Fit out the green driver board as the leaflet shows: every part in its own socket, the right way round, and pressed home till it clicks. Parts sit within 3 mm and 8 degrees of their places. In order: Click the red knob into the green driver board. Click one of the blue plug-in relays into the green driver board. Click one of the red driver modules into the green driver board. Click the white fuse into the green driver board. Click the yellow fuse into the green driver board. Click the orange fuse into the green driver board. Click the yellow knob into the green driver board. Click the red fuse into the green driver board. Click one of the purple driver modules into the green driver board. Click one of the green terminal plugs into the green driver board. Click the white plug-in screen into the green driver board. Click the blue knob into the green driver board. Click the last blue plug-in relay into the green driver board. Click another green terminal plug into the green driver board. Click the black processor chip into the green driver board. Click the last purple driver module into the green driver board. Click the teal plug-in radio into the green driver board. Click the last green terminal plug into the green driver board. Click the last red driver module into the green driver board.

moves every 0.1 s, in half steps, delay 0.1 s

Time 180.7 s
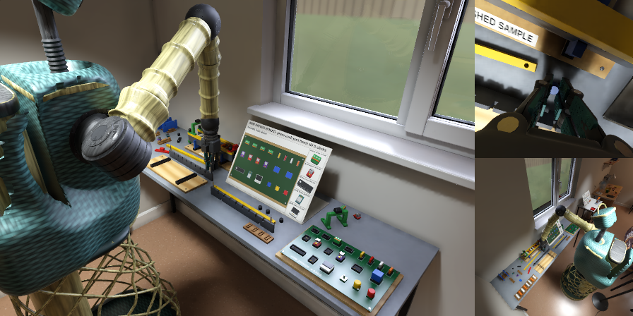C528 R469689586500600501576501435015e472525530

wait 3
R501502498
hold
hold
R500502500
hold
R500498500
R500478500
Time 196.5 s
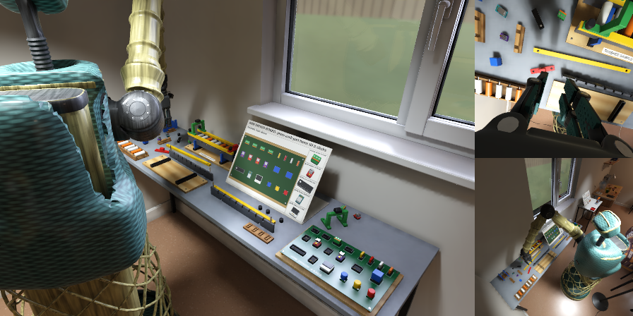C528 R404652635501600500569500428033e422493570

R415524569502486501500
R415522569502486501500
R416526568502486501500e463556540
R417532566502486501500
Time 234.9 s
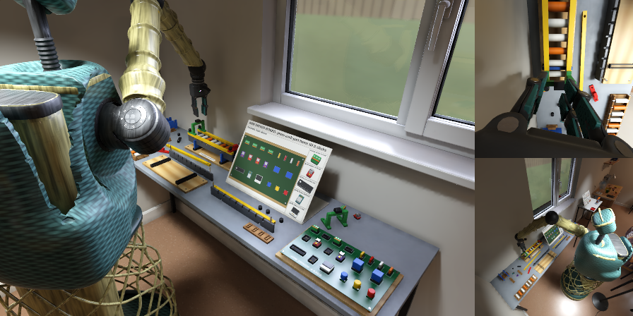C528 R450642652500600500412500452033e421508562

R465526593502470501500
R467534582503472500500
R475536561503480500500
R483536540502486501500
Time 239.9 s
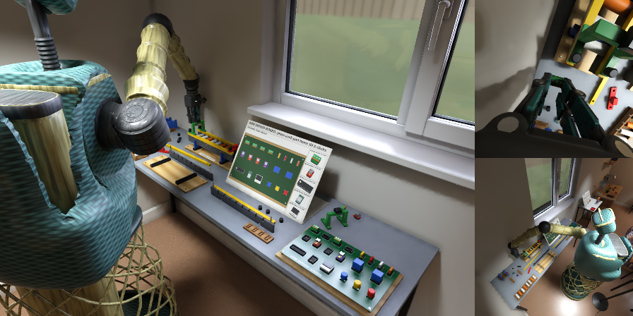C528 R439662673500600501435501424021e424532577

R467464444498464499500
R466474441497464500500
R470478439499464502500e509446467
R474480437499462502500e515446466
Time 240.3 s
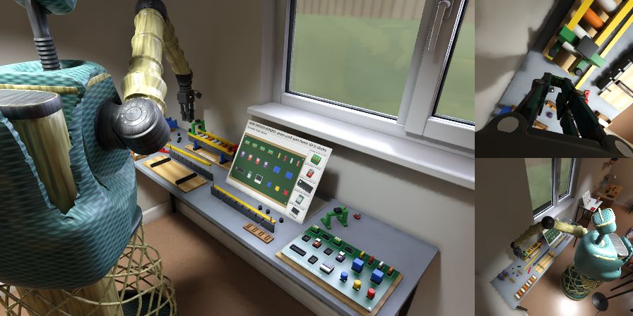C528 R432654661500600501457501410021e421518569

R479482430497462500500e513448465
R481484424498462499500e514448463
R490488416499464502500e519446460
R503490408499464502500e528446458
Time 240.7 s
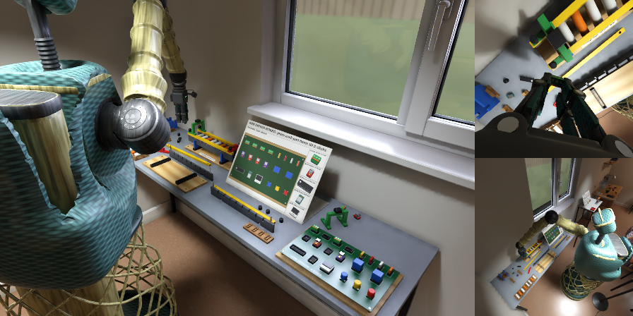C528 R427650645500600501485501401021e424506561

R514492399497464500500e536448457
R516496396497464500500e539452457
R519498395498464499500e540456455
R521498396498464499500e540458455
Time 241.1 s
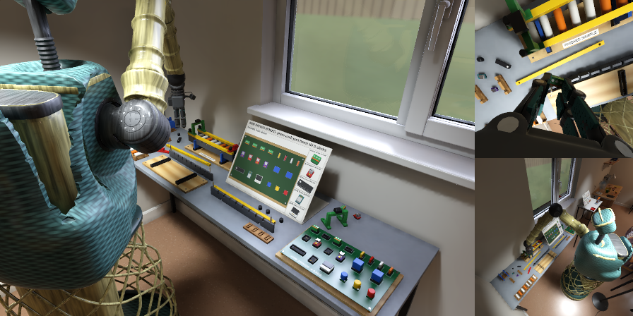C528 R429648624500600501513501401021e431495551

R523498398497464500500e541462458
R523498400497464500500
R520500411500468500500
R515498425500472500500
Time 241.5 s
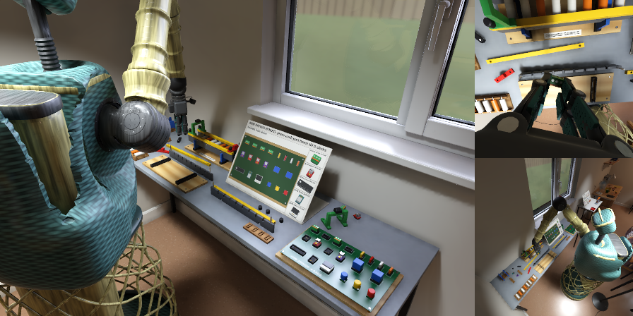C528 R434648601500600501539501408021e440486542

R510500448498480499500
R507500470498490499500
R502500487497496500500
hold
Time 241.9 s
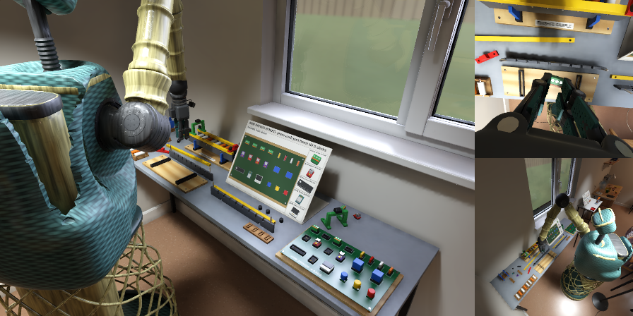C528 R437648589500600501553501415021e443482537

R500500500
hold
hold
hold
B500500498
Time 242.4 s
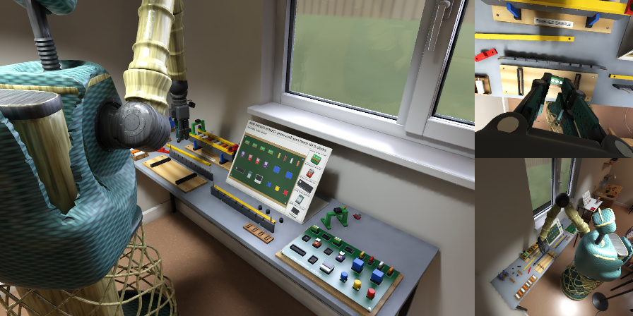C528 R437648589500600500554500416021e444482537

B500500491
B500500480
R501500498 B500500469
R504500498 B500500459
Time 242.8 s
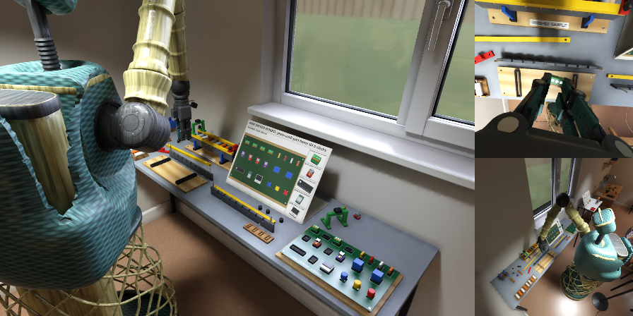C528 R440648587500600500551500414021e446482535

B500500450
B500500443
B500500436
R500498497 B500500429
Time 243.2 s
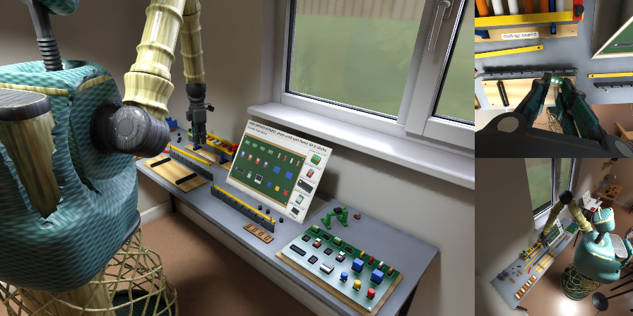C528 R460648576500600500538500407021e458482524

B500500425
B500500422
R500500500 B500500422
B500500421
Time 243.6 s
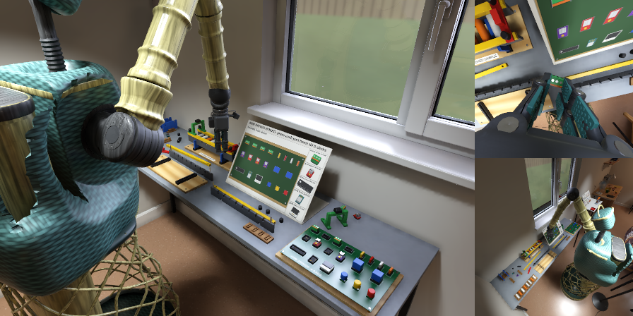C528 R486648553500600500516500401021e472482503

B500500423
B500500427
B500500432
B500500436
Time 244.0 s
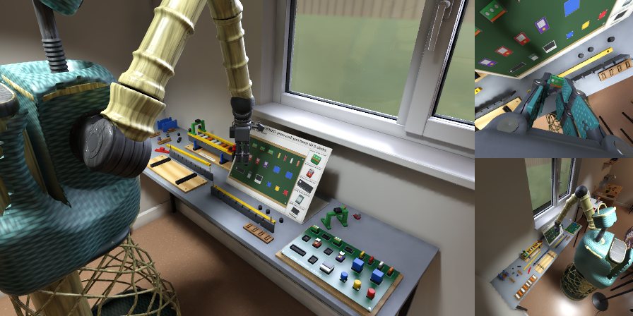C528 R507648525500600501493501400021e482482479

B500500444
B500500453
B500500461
R498500503 B500500471
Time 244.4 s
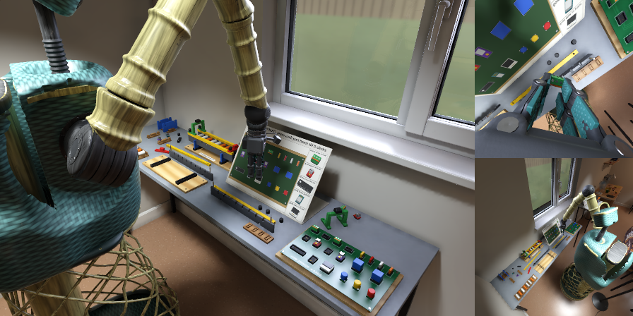C528 R518648501500600501476501403021e485482460

B500500483
R499500504 B500500493
hold
hold
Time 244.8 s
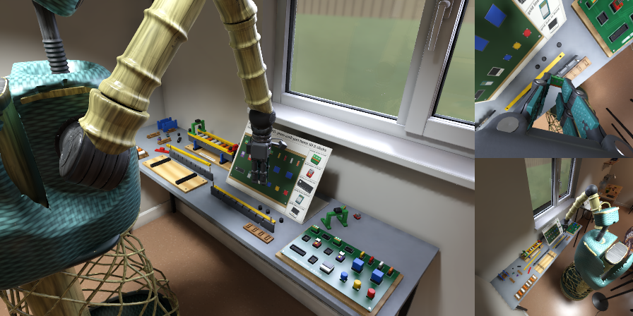C528 R520648493500600501470501405021e485482454

hold
hold
R517504487500490500500
R539508474500476500500
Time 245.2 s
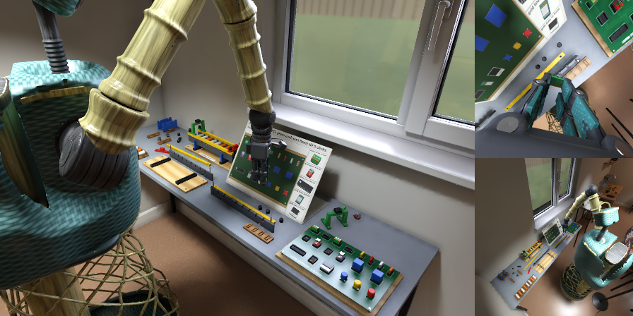C528 R521648493500600500471500404021e485482454

R562514456500464500500
R577516445501456498500
R582518441501452498500
R584518440501450498500
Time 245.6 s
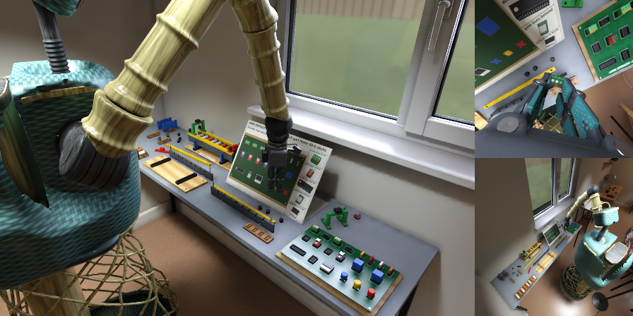C528 R535651483500600501500501400021e496486443

R582518441501452498500e561536409
R582518438500452497500e558540406
R584516440500452497500e553542407
R584518440500452497500
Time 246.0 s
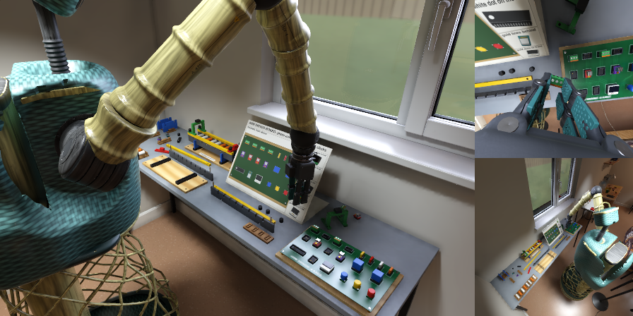C528 R553656470500600502536501407021e511495423

R580528444501454498500
R571538450501458498500
R551552463500468497500
R531562478500480497500
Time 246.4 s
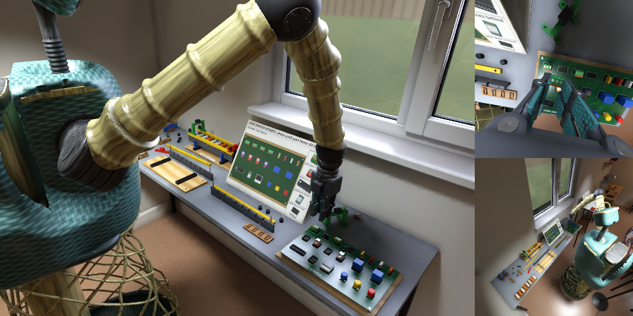C528 R570663458500600502564502424021e522507404

R513558492
R503548500
R499534502e515522513
R499524502
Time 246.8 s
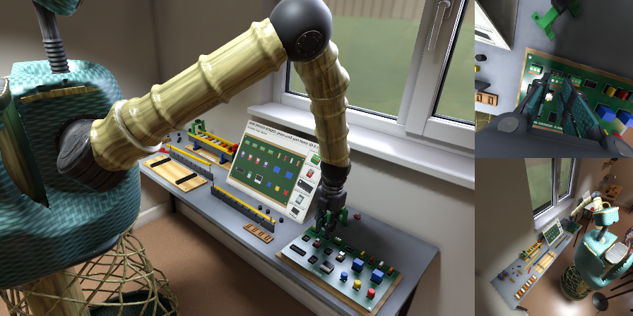C528 R572676456500600502569501427021e529517406

R500514500
R499506502500498500500
hold
hold
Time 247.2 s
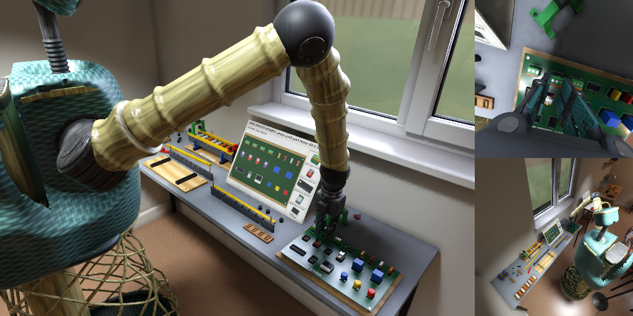C528 R572678456501600502569501428021e530519406

hold
hold
hold
R500500497
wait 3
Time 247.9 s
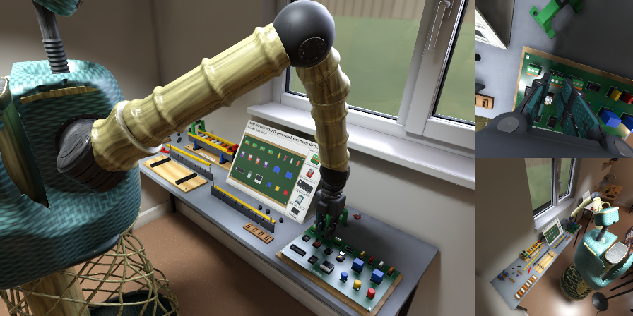C528 R572678455500600502569501428021e530519406

R499512502501500498500
R499522502501500496500
R496520502
R496506502
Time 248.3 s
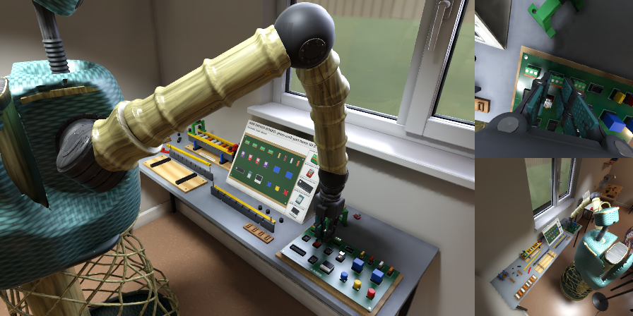C528 R572681456502600502569500428021e530520408

R498504499
R501504496
R502506497
R504508501
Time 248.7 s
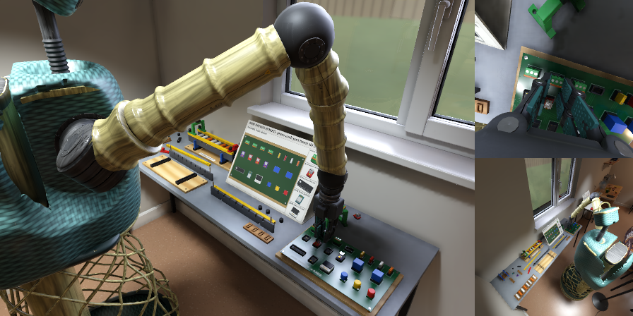C528 R572681456502600503570500428021e531520408

R503510502
R500516503
R500522500
R500522500
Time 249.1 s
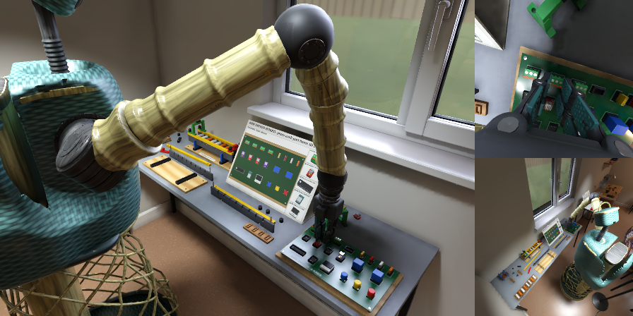C528 R572682456503600502569500428021e531521410

hold
R500518500
R500506500
R500494500
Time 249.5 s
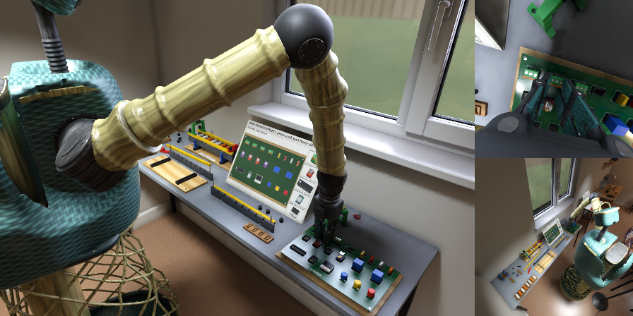C528 R572682456503600503569500428021e531521410

R500490500
R498490499
hold
hold
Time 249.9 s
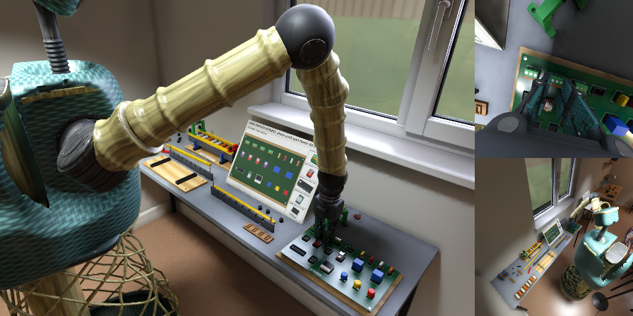C528 R572682456502600502569500428021e531520410

R500490497500502500512
hold
hold
R499498502
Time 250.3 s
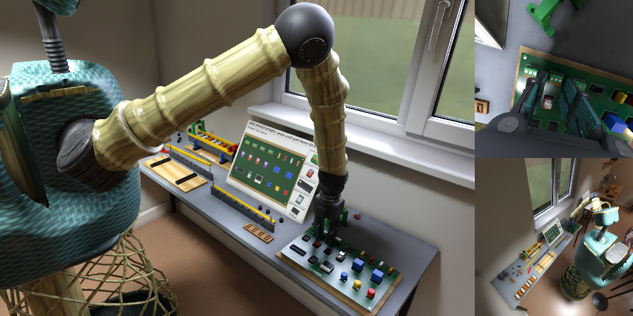C528 R572681455502600502569500427033e531520409

hold
R499500504500498500500
hold
hold
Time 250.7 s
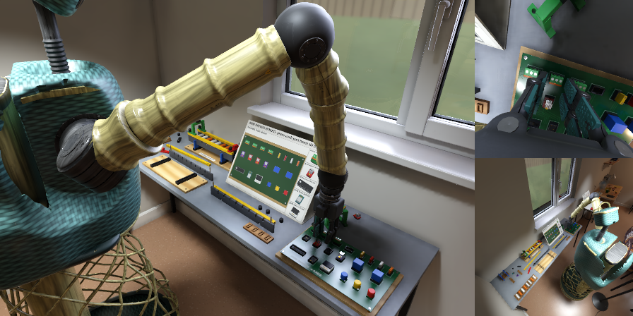C528 R572681456502600502569500428033e531520409

hold
R500476500
R497448500500502500493e479468475
R487420508e466448473
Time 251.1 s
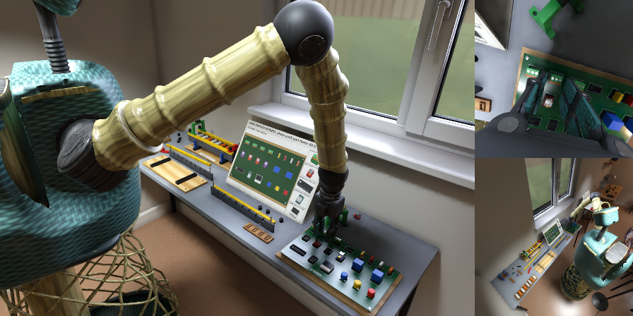C528 R573678456502600502569500428033e530519408

R470412520500502500500e456438485
R445434542499506502500e458440521
R422464557499508502500e463450557
R411486564499508502500e467458580
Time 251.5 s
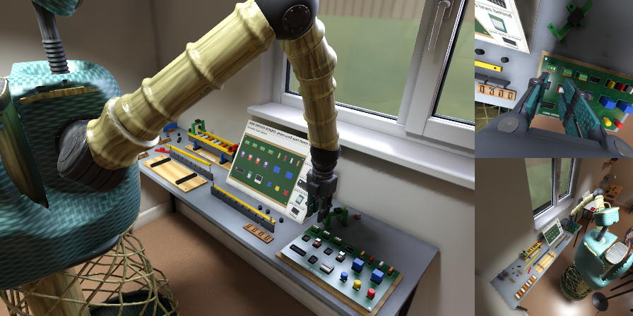C528 R564662462502600503567501425026e521506407

R409496565499508502500e470468585
R409498565499510502500e468472585
R409498567499510502500
R409498567498508503500
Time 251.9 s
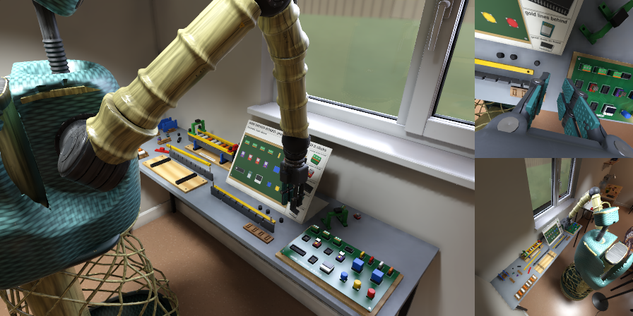C528 R544661476502600501561500421026e513498426

R410496566498508503500
R419498557500508503500
R429500550500506503500
R451500536
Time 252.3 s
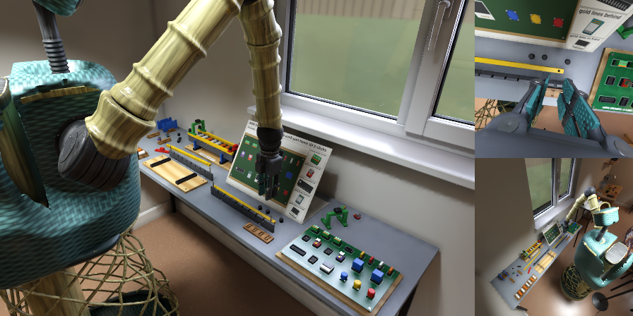C528 R526661490501600500557500418026e504493445

R471498523500502500500
R489498509
hold
R500500500
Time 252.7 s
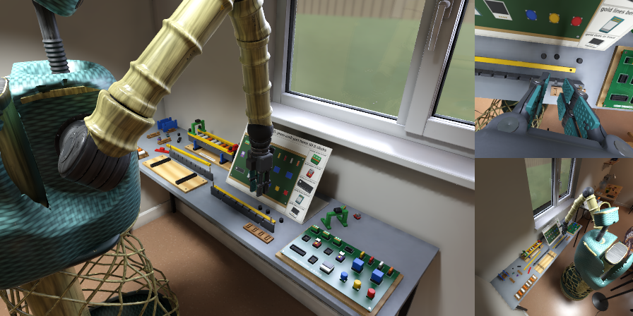C528 R520661494501600500555499417026e498492453

hold
hold
B500500504
B500500512
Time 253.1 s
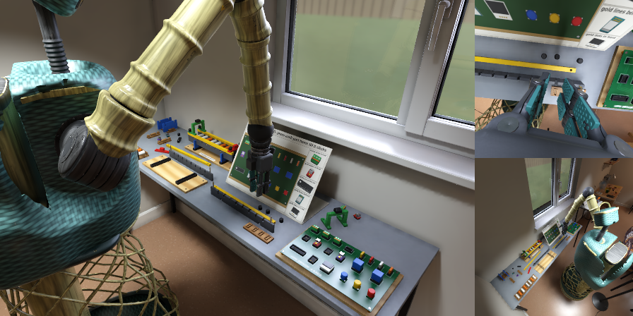C528 R520661494501600500555500417026e499492453

B500500521
R499500504 B500500530
B500500539
B500500547
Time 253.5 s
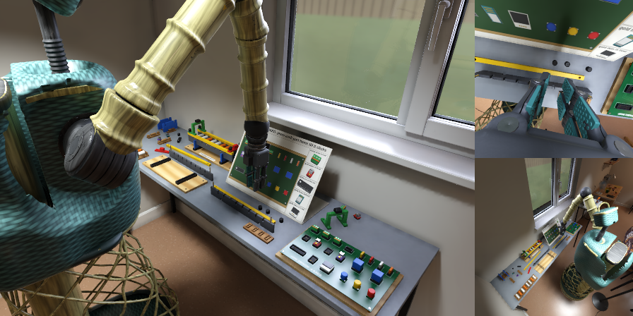C528 R516661505501600500561500421026e499492460

B500500554
R499500502 B500500560
B500500566
B500500572
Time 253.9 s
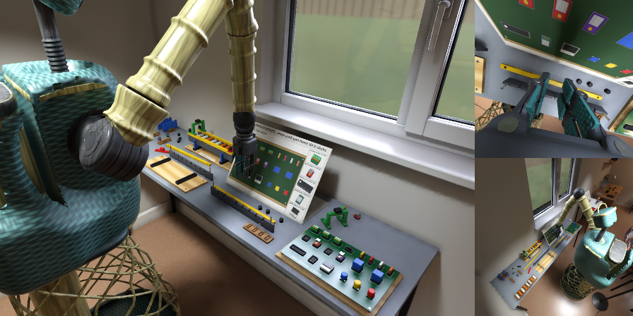C528 R505661528501600500574500433026e496492480

B500500575
R497498500 B500500578
B500500580
B500500582
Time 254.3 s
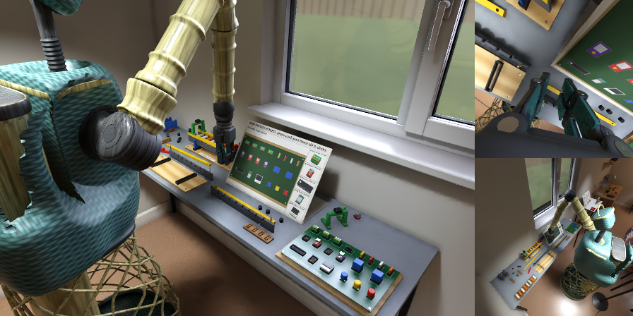C528 R484661556501600500587500451026e486492506

B500500581
B500500580
R500500500 B500500579
B500500576
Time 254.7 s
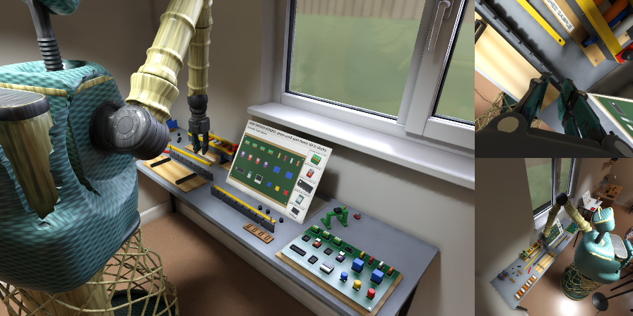C528 R455661579501600501597500474026e469492531

B500500571
B500500567
B500500561
B500500555
